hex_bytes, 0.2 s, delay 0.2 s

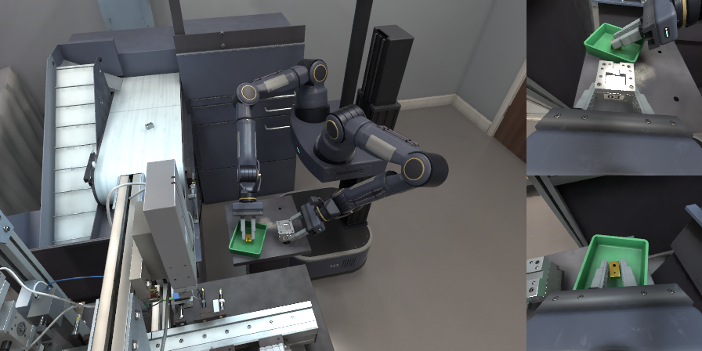R -64 977 747, 2 61 -79, -100 0 -2, 22. L 87 973 769, -82 56 -13, -16 0 99, 60. Camera 1660, -1 67 74, 100 1 0

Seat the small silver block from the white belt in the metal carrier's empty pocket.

84780B796800800800B148008008008008008008BF
